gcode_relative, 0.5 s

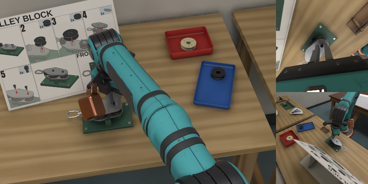R 534 -528 922, 0 0 -100, -98 22 0, 16. Base. Camera 154 231 1877, 25 -63 -74, -95 -30 -6

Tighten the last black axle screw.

G91 G1 X-0.3 Y-0.6 Z-5.9 A0.4 B0.3 C26.5 S16.2
